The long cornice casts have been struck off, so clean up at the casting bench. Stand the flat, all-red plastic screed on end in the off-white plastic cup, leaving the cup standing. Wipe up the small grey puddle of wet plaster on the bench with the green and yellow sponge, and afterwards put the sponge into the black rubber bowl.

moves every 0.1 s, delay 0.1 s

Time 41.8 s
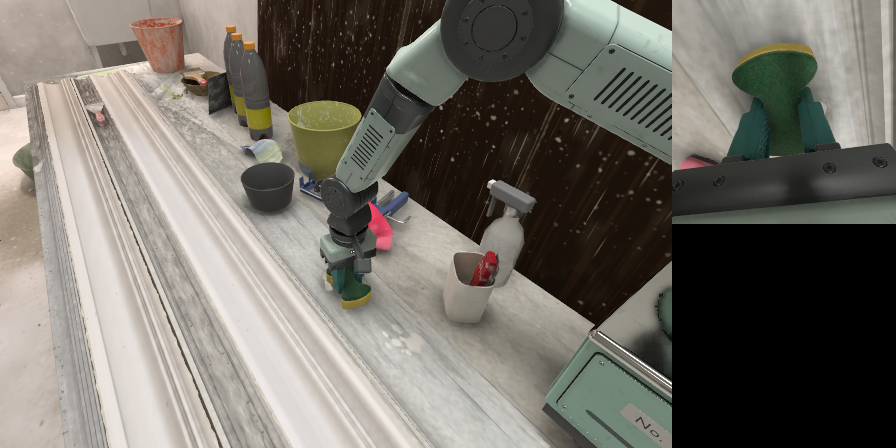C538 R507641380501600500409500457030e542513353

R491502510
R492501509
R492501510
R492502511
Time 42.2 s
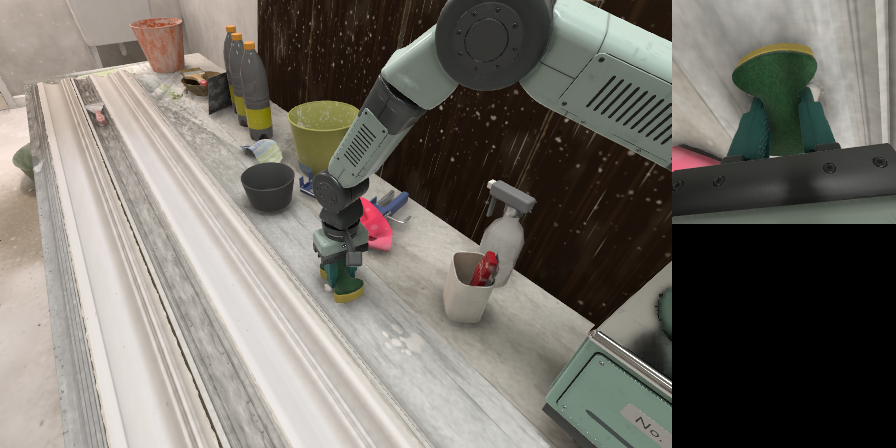C538 R504641383501600500410500457030e541516354

R492502510
R492502510
R493503510
R493503511
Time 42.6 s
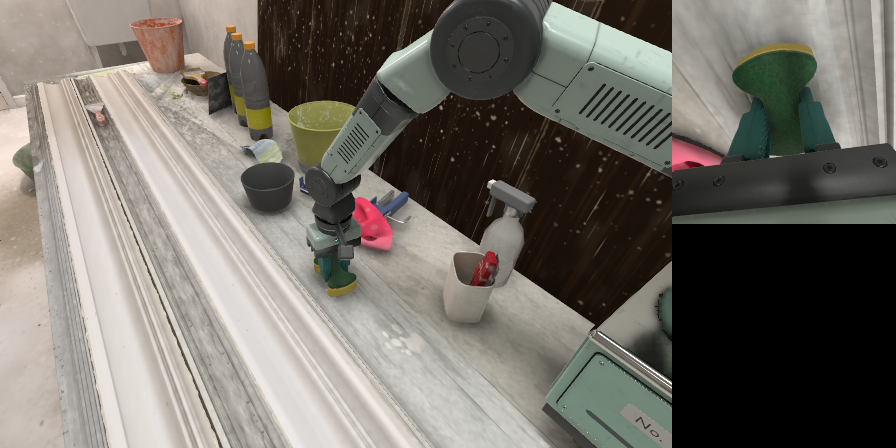C538 R500641387501600500410500457030e541519355

R493502511
R493502510
R493502510
R492502510
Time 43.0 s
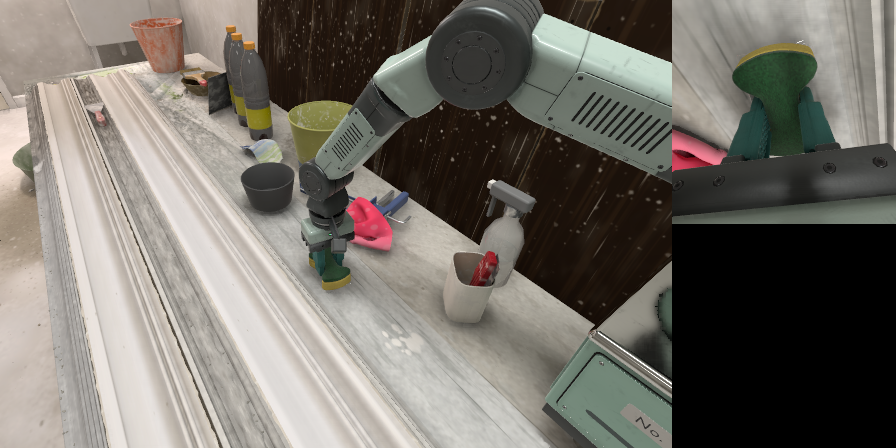C538 R497641391501600500410500457030e541522357

R492502510
R492502510
R492502510
R492502510
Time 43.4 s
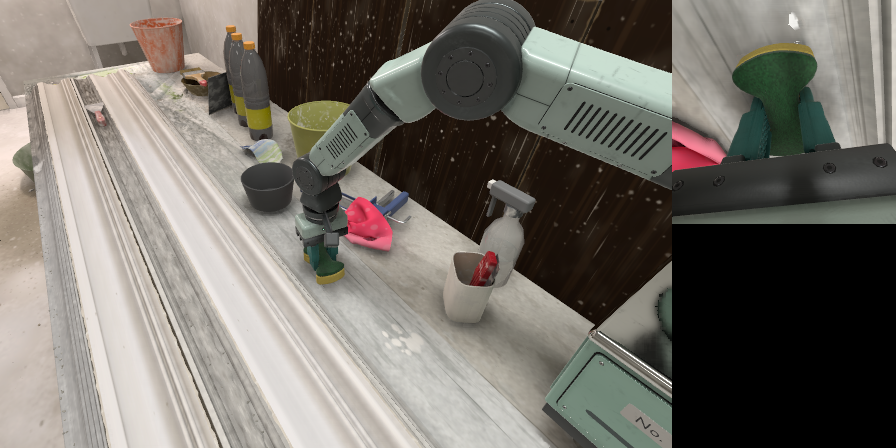C538 R494641395501600500410500457030e540526359

R492502510
R492502510
R492503510
R493503509
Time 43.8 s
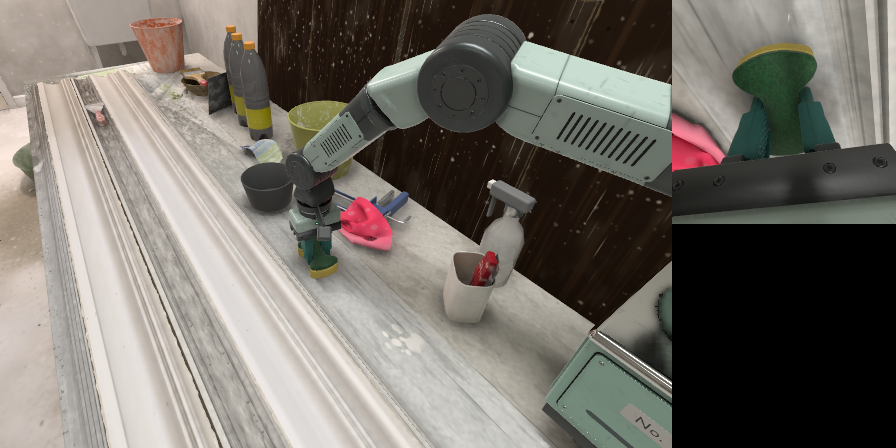C538 R491640399500600500410500457030e540530360

R493503509
R495503507
R497502505
R498502504
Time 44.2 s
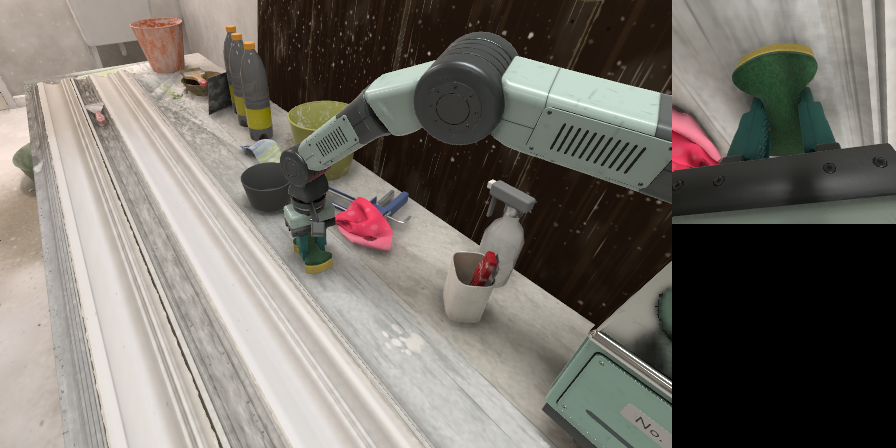C538 R488641402501600500410500457030e540535362

hold
hold
hold
R501503500501501501500
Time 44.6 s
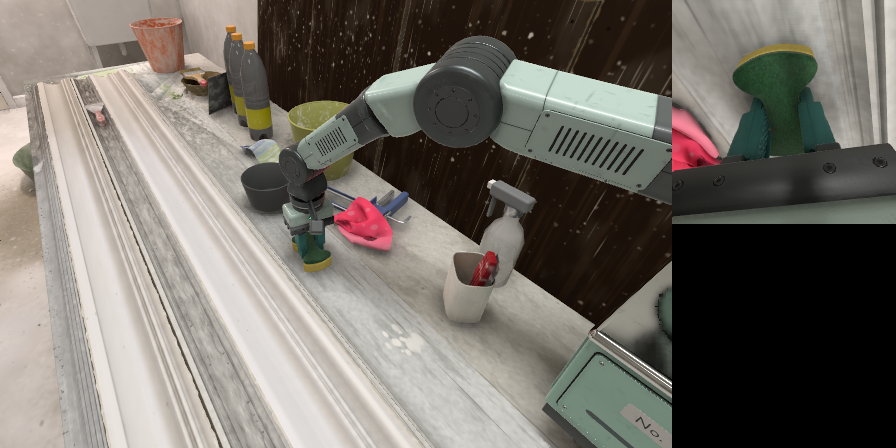C538 R488641403500600500409500457030e540536362

R501503498501502500500
R503503496500504500500
R504503494500505500500
R506503492500505500500
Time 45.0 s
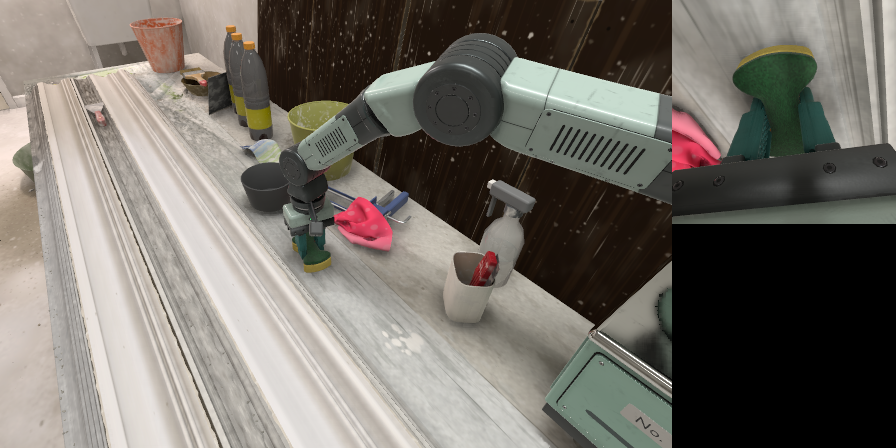C538 R488641403500600500409500459030e540535361

R507503489499505499500
R508503489499505499500
R508503489499505500500
R508503488499505500500
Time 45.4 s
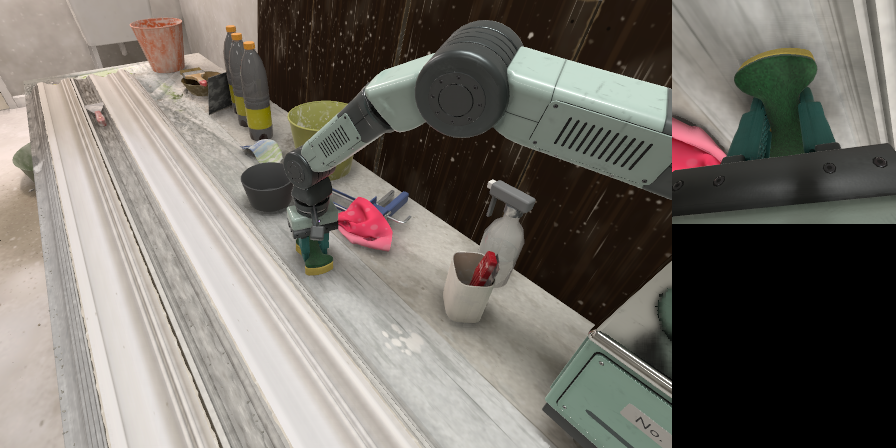C538 R490641400500600501406500467030e540531360

R508503488499505499500
R508503488500504499500
R508503489500503499500
R508503489499502499500
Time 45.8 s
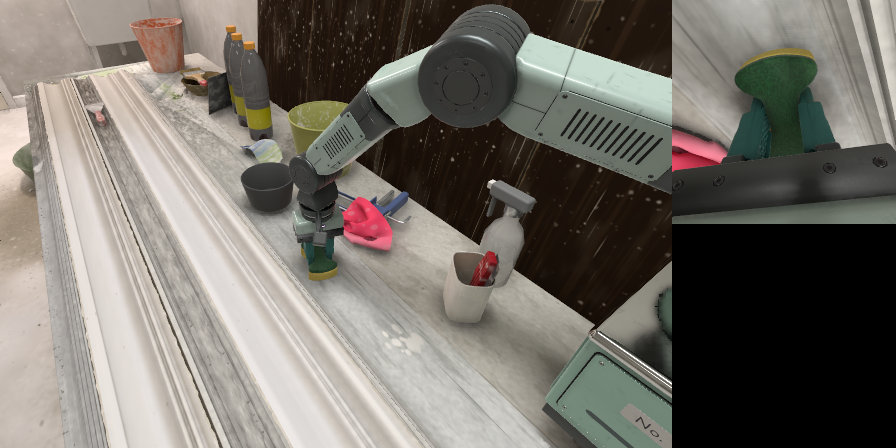C538 R493641396499600501404500473030e540527357

R508503489
R508503488
R508503488
R509503488
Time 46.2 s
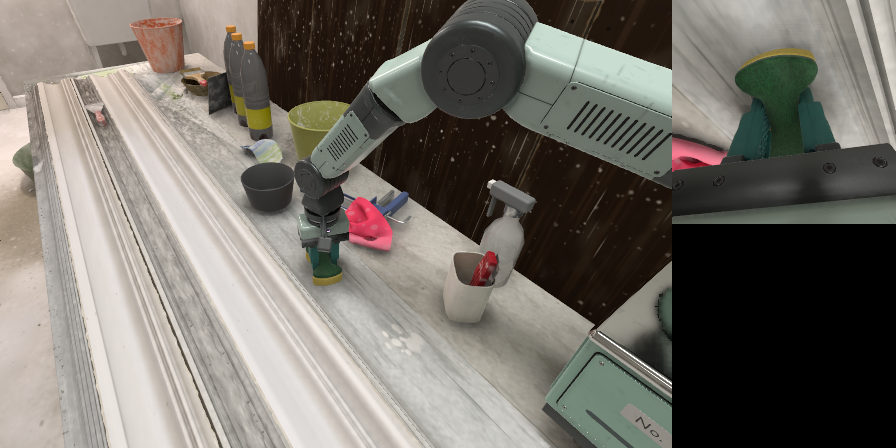C538 R495641393500600501403500474030e540524356

R509502489
R508503489
R508503489500500500506
R508503489
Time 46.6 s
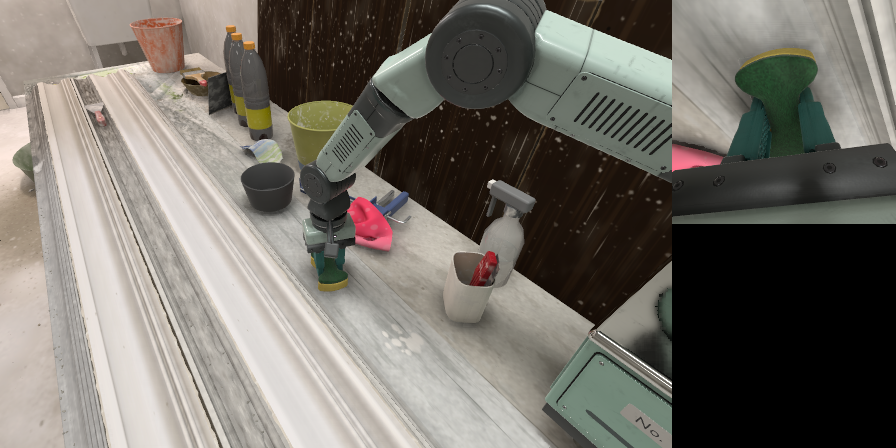C538 R498641389500600501403500474030e540520354

R508503489499500499500
R508503489
R508503489
R508503489
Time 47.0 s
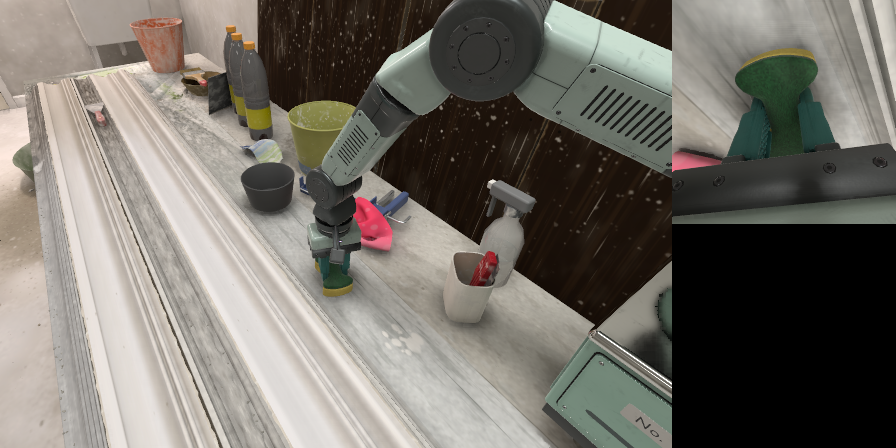C538 R501641385500600501403500474030e540518353

R509503489
R509503488
R509503488
R509503489
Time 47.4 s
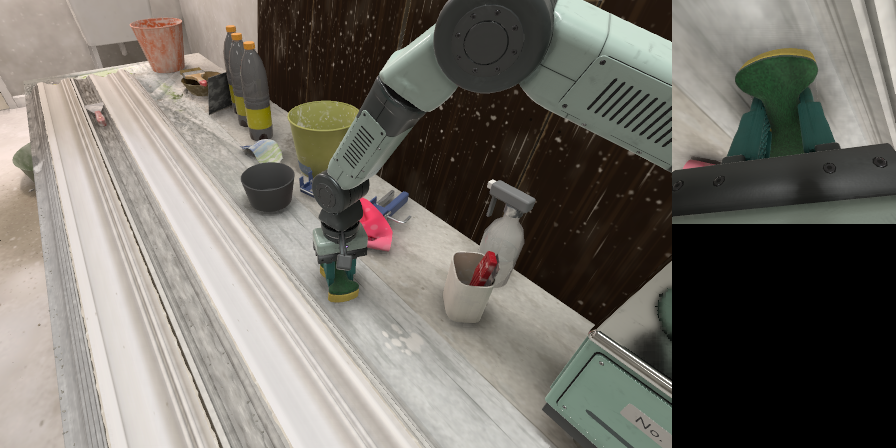C538 R504641382499600501403500474030e541515352

R509503489
R509503489
R509503489
R509503489
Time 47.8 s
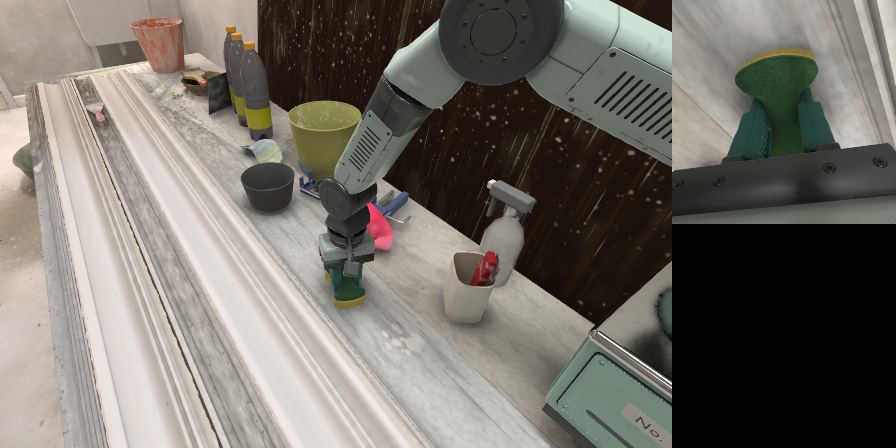C538 R506641379499600501403500474030e541513350

R509503488
R508502489
R508502489
R508503490
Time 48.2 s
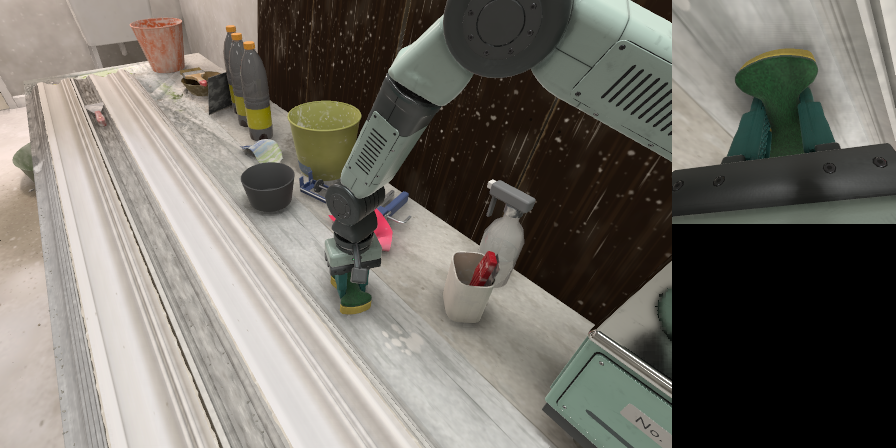C538 R509641375499600501403500474030e542511349

R507503492
R506503493
hold
R503503496
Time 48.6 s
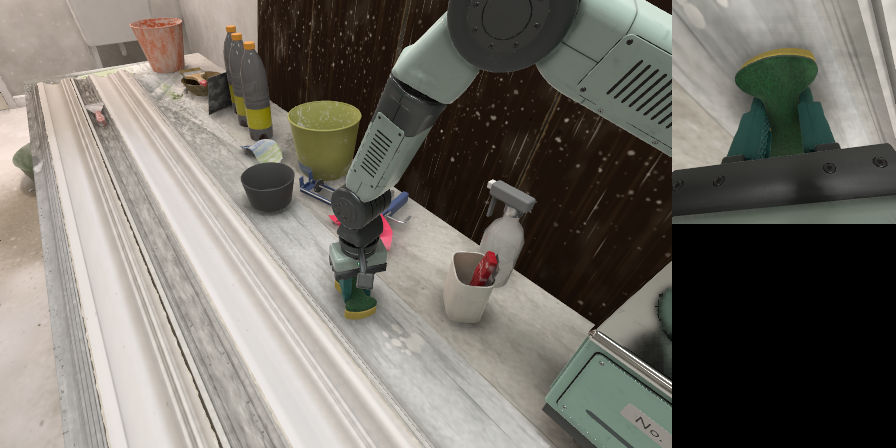C538 R512641372499600501403500474030e542510348

hold
hold
R502503498
hold
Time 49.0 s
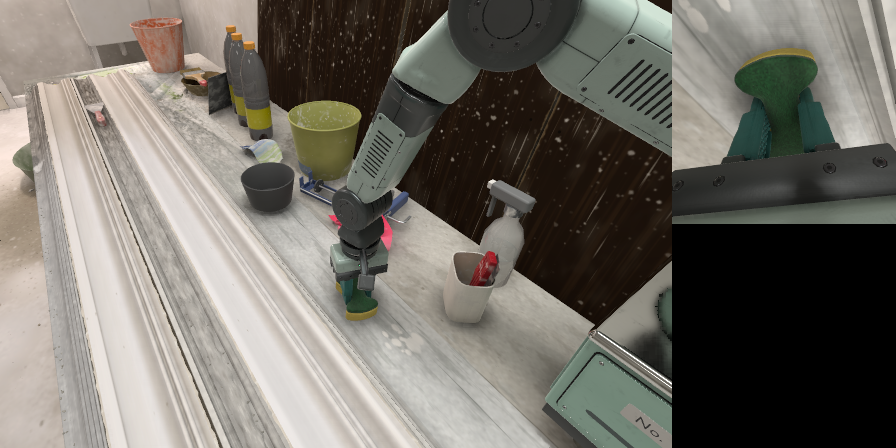C538 R512641372500600501403500474030e542510348

R502501498
R502500498
R501497499
R501494501
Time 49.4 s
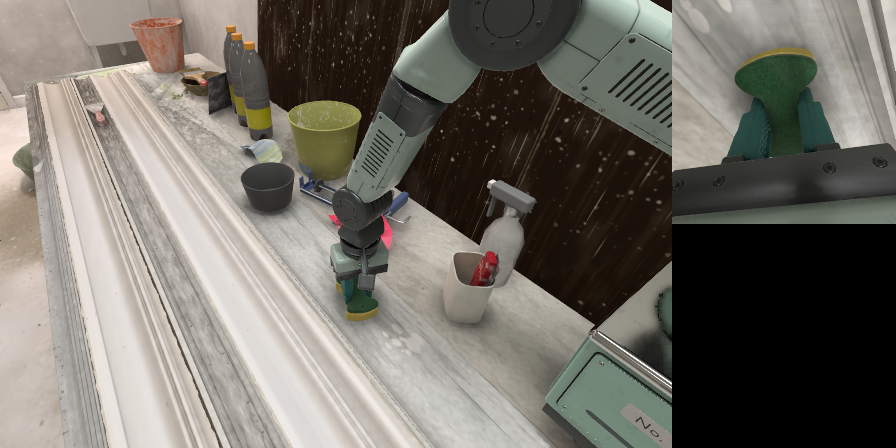C538 R512640371500600500403500474030e542509348

R499489503501500500506
R496485506502499501500
R493481509503498502500
R491479513504497503500
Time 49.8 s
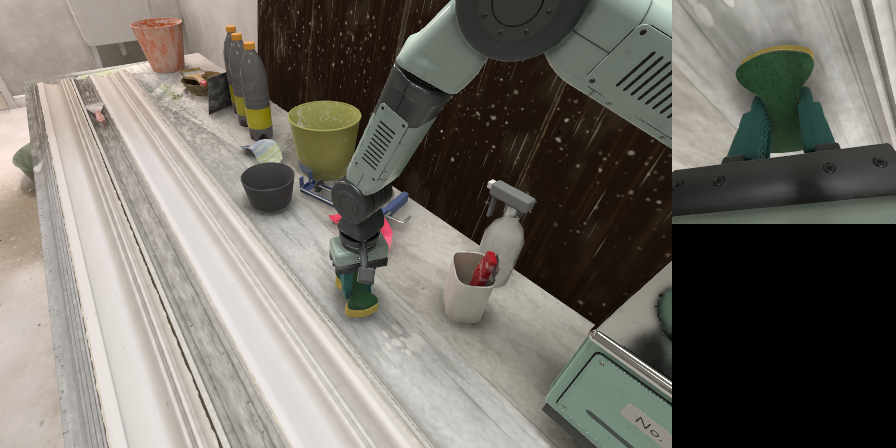C538 R511636373499600501404500474029e543506347

R489477518505496503506
R485475525507495504500
R481475530508494505506
R478474534509494506500
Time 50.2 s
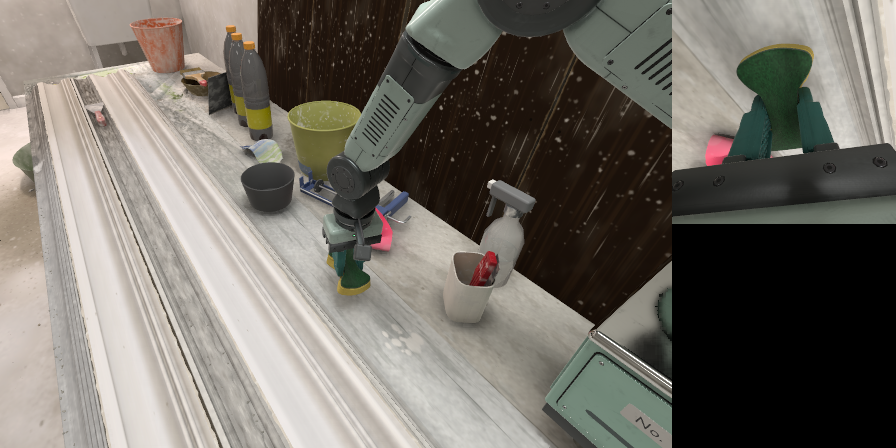C538 R507627380495599509405498468029e546501346

R477475537509494506500
R476476537509494506500
R475477540509494506500
R475479543510494506500
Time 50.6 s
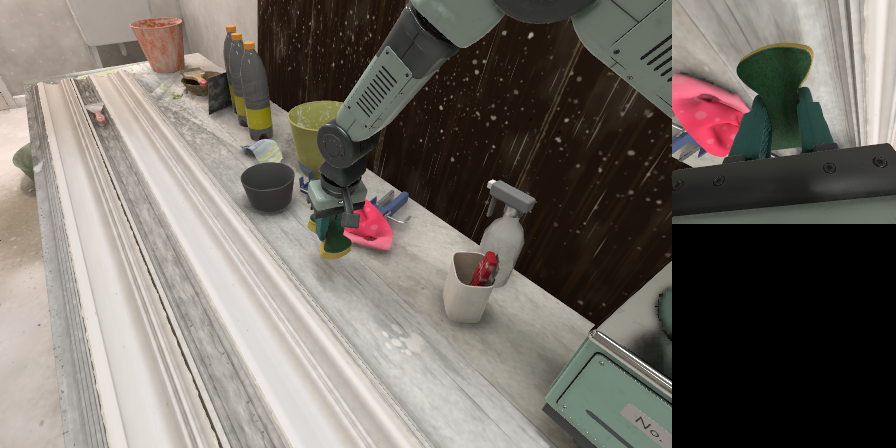C538 R497616395485597520409494459028e547499347

R474482544510494505500
R474484541509494505500
R474485539509494506500
R474486539509494506506
